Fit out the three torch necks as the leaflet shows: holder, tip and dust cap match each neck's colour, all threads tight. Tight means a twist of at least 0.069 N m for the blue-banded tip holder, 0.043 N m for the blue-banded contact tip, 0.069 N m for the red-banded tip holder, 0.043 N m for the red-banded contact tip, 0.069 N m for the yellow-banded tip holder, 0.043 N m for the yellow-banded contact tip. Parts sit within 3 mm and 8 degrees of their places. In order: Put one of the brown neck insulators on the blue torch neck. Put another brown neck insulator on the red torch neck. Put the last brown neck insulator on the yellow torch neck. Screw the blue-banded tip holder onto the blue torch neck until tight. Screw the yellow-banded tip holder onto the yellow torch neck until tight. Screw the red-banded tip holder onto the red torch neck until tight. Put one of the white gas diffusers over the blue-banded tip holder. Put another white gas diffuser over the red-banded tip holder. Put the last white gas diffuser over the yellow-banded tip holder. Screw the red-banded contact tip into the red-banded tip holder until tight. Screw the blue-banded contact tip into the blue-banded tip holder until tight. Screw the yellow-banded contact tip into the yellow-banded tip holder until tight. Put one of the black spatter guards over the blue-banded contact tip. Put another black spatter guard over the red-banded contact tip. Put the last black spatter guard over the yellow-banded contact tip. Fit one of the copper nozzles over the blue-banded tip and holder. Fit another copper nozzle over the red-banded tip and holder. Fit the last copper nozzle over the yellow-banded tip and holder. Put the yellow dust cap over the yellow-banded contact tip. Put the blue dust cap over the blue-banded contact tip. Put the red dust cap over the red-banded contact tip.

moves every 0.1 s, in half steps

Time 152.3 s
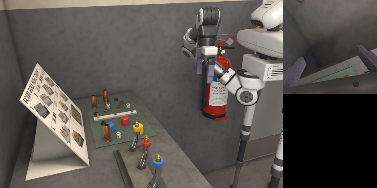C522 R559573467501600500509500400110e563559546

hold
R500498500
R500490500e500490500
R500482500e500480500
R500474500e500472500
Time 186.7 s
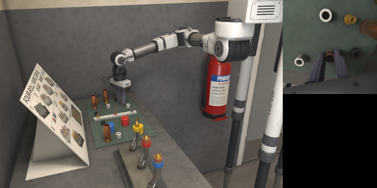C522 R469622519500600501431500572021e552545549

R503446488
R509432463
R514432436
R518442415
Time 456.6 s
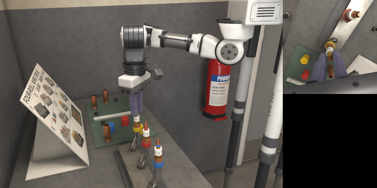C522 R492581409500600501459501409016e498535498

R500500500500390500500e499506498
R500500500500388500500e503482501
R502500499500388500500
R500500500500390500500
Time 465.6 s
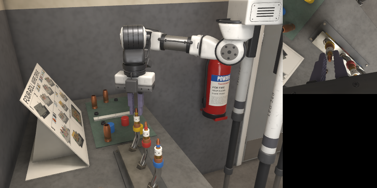C522 R492581409500600501597500475016e498539498

hold
hold
hold
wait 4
R500500500500500500497
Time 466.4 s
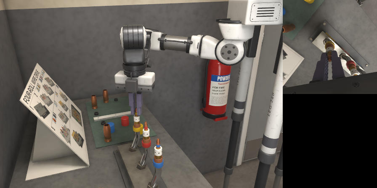C522 R492581409500600501597500475009e498538498

hold
R500500500500500500497
R500500500500500500497
R500500500500500500497
R500500500500500500497
hold
R500500500500508500500
R500500500500546500500
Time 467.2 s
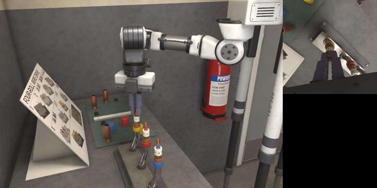C522 R492581409500600501596500472008e498538498

R500500500500588500500
R500500500500606500500
R500500500500610500500
R500500500500610500500
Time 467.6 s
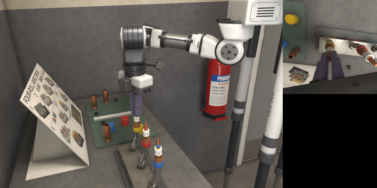C522 R492581409500600501554501416008e498534498

R500500500500610500500
R500500500500610500500
R500500500500612500500
R502500499500612500500
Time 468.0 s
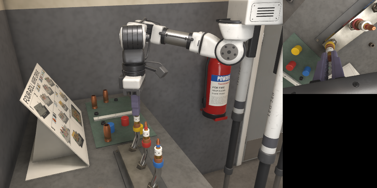C522 R491581409501600501474501404008e499530499

R502500499500610500500
R502500499500610500500
R500500500500610500500
R500500500500610500500
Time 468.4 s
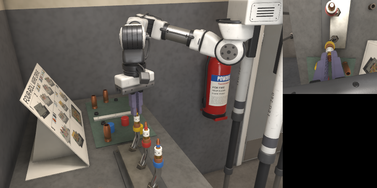C522 R492581409501600501411501454008e501524499

R500500500500610500500
R502500499500610500500
R502500499500610500500
R500500500500610500500
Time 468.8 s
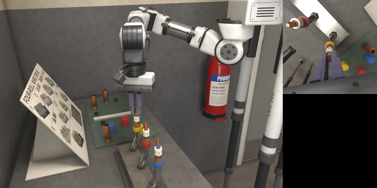C522 R492581409501600501403500525008e503517499

R500500500500610500500e501494497
R500500500500610500500e499500498
R499500498500610500500e496510495
R500500500502610499500e496508497
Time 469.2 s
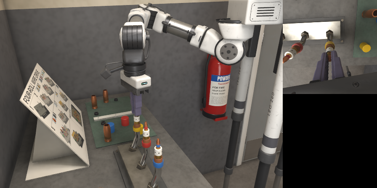C522 R492581409500600501462500592008e503516498

R500500500500610500500e501496497
R500500500501612502500e500500500
R500500500500612500500
R500500500500610500500e499502498
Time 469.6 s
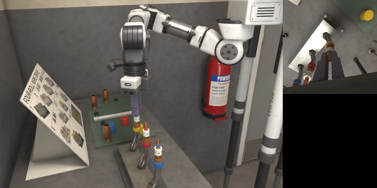C522 R492581409500600501533499594008e503516498

R500500500500610500500e497506499
R500500500500610500500
R500500500500602500508
R500500500502564499500
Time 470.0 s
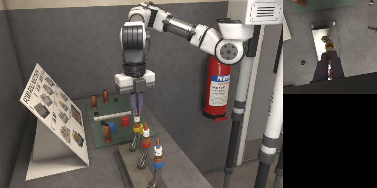C522 R492581409500600501591500540008e504513498

R500500500500524500500
R500500500500504500500
hold
hold
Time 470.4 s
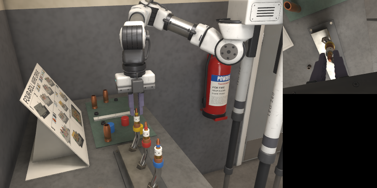C522 R492581409500600501598499522016e504512498

R500500500500454500500e493522503
R500500500500410500500
R500500500500394500500
R500500500500392500500
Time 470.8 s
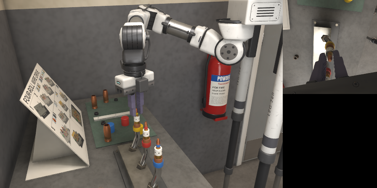C522 R492581409500600501573499568016e502517498

R500500500500390500500e490536502
R500500500500392500500
R500500500500392500500
R500500500500392500500
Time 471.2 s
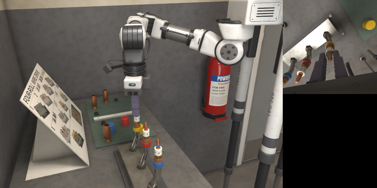C522 R492581409500600501511499599016e501524499

R500500500500392500500
R500502500500392500500e493532499
R500502500500392500500
R500500500500392500500
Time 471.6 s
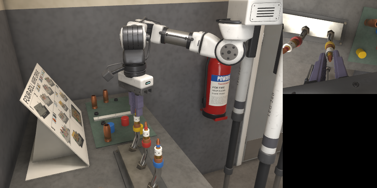C522 R492582409500600501428500569016e499530499

R500500500500390500500
R500500500500390500500
R500500500500392500500e496528500
R500500500500392500500
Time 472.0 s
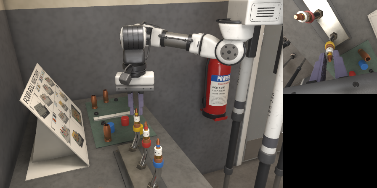C522 R492581409500600501400500504016e499535498

R499500498500392500500
R500500500500392500500e501498502
R500500500500392500500e503484501
R500500500500392500500
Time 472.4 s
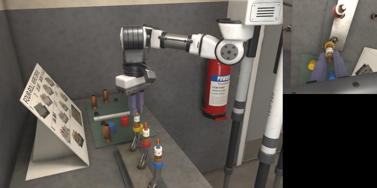C522 R492581409500600501435500424016e498535498

R500500500502392499500
R500502500502392499500
R500500500500392500500e501496502
R500500500500398500500e503482501
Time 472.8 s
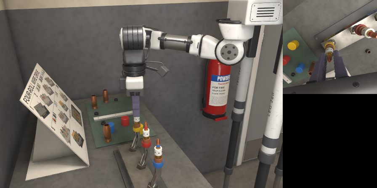C522 R492582409500600501511501401016e498537498

R500500500500436500500
hold
R500500500500496500500
R500500500500500500493
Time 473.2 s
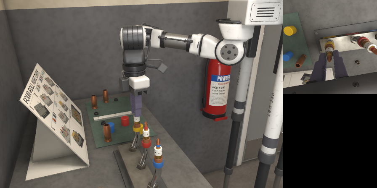C522 R492582409500600501539501408016e498535498

hold
hold
hold
hold
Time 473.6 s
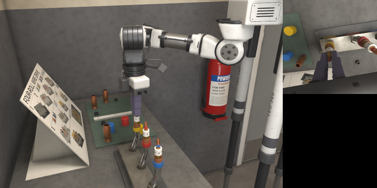C522 R492582409500600501538501408009e498535498

R500500500500500500496
hold
hold
R500500500500500500497
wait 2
R500500500500544500500
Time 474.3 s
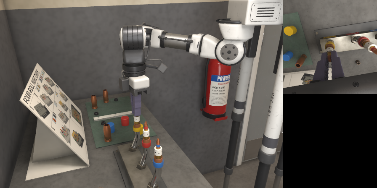C522 R491582409500600501538501408008e498535498

R500500500500590500500
R500498500500608500500
R500498500500608500500
R500498500500608500500
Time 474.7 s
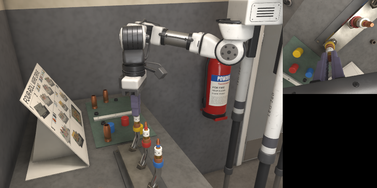C522 R491582409501600501467501406008e499531499

R500498500500608500500
R499496498500608500500
R499496498500608500500
R499496498500608500500
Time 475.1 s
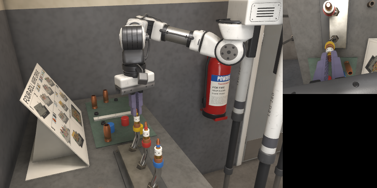C522 R492582409501600501409501459008e500525499

R499496498500608500500
R499496498500608500500
R499496498501608502500
R499496498501608502500
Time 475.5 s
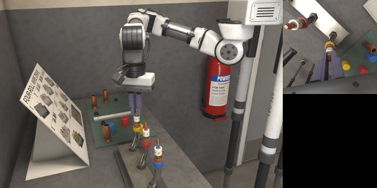C522 R492582409501600501404501528008e502519498

R499496498500608500500
R499496498500610500500e500496500
R499496498500610500500
R499496498501608502500e500500500
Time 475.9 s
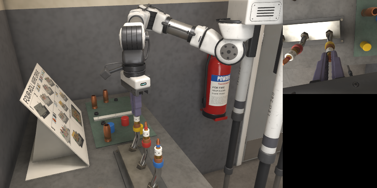C522 R491582409501600501464500593008e503515498

R500496500501608502500e498506501
R500496500500608500500
R500496500500602500500e500500500
R500496500500564500500e496516500
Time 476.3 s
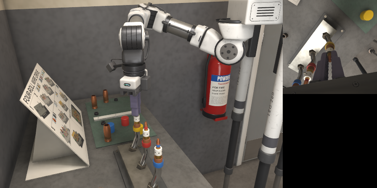C522 R491581409501600501533499594008e503516498

R499496498500522500500
hold
hold
R500496500500500500512
hold
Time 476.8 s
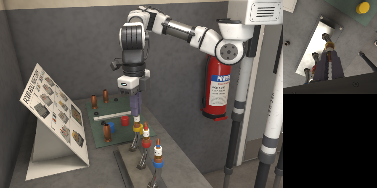C522 R491581409501600501550499587008e503517498

hold
hold
hold
R500502500
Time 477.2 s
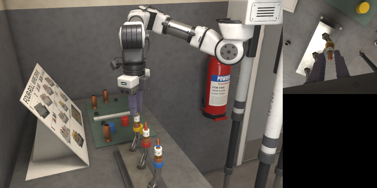C522 R491581409501600501550499587020e503517498

R500488500
R500464500
R496440506500500500510
R489424514
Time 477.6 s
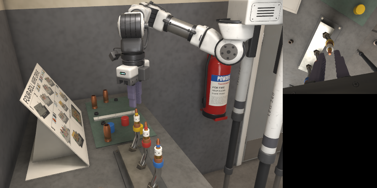C522 R491571409501600501550499587020e504514499

R478446532500498500500e516488526
R461498558500496500500e515518546
R449538575500494500500
R448556577500494500500
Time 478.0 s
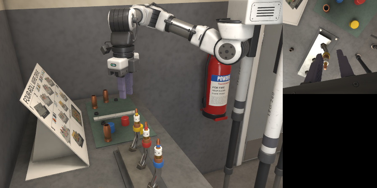C522 R482572422501600500547499588030e508515507

R451560574500494500500
R450560572501494502500
R450560572501494502500
R451560574
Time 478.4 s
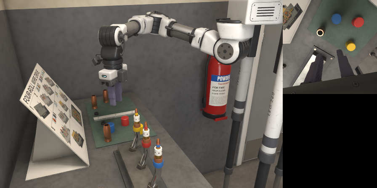C522 R471585438501600501543499590030e512524518

R451560574500496500500
R452560571500494500500
R452560571500494500500
R452562571501494502500
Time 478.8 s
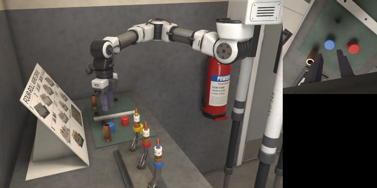C522 R461599454501600500540499592030e516532525

R454566568501494502500
R460568561e509546515
R470562545500496500500e503540507
R483552525500496500500e502530504
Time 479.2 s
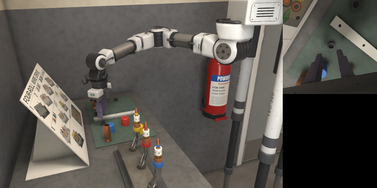C522 R453613466501600500536499593030e517541528

R492536511
R497516504501498502500
hold
hold
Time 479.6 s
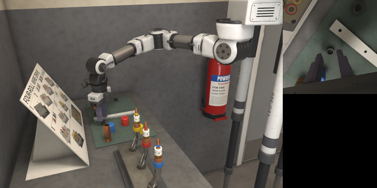C522 R452616467501600501535499594030e517543528

hold
R500510500
R500518500
R502522499
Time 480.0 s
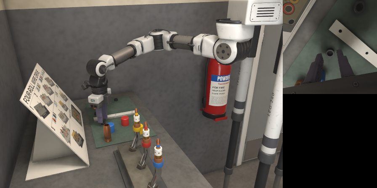C522 R452618467501600501535499594030e517544528

R502522499
R499518498
R497512499
R500506500
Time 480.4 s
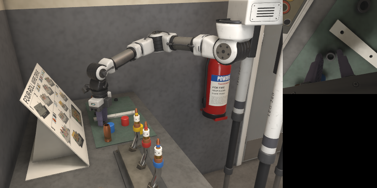C522 R452622467501600501535499594030e517546527

hold
hold
R500500500500502500492
hold
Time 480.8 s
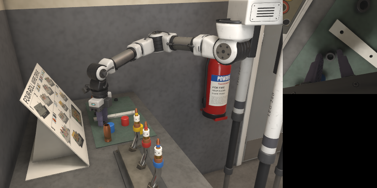C522 R452622467501600501536499593030e517546527

hold
hold
hold
R500500500500498500492
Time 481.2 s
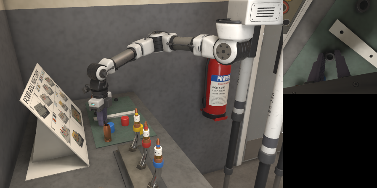C522 R452622467501600501536499593019e517546527

hold
R500500500500500500492
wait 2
R500474500
R500442500
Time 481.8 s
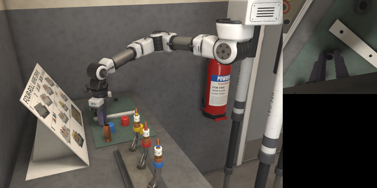C522 R452620467501600501536499593019e517545528

R503414496
R507398490
R510392478
R517398466
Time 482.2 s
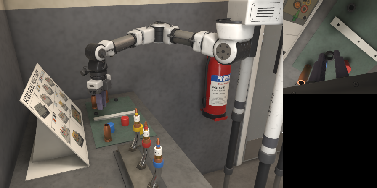C522 R454599464500600501536499593018e518534528

R528410447
R537424432
R543444418
R548462409
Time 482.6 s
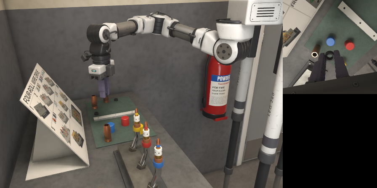C522 R461582450500600501536499593018e516524522

R552474403
R552480403e466490452
R551484401e466488445
R551484401e468482440
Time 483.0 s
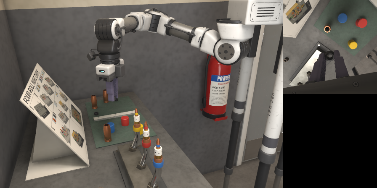C522 R472577429500600501536499593018e509520512

R554484402e469480433
R554484402e470484430
R551484401
R551484401
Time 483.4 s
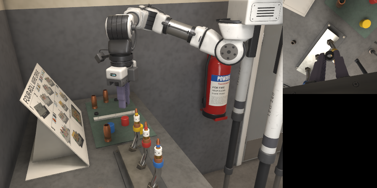C522 R484574407500600501536499593018e502516496

R553484400
R554484402
R552484403
R552486403e484512404
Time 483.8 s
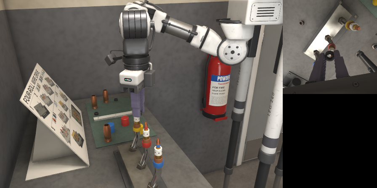C522 R495570386500600501536499593018e498512476

R550494404e483530406
R547506412e492524411
R535520437
R519528465
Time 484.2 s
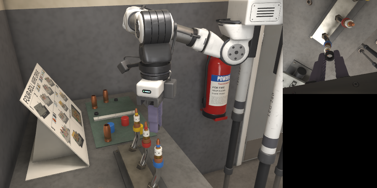C522 R505571368500600501535499593018e496517457

R507520486
hold
hold
hold
hold
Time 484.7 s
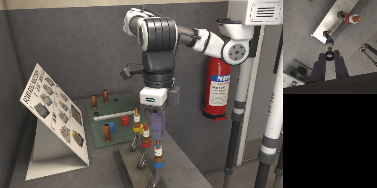C522 R506574366500600501536499593018e496518456

hold
R498500501
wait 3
R500510500
R502518499
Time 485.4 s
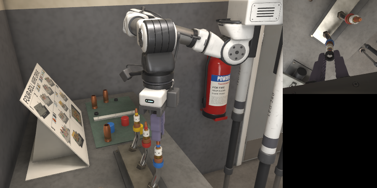C522 R506575366500600501536499593018e496518456

R502524499
R500526500
R500524500
R500518500
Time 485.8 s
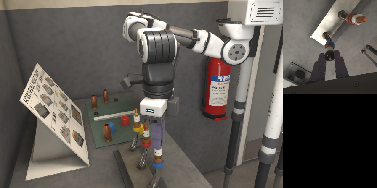C522 R506580366500600501536499593018e495521456

R500512500
R500508500
hold
hold
hold
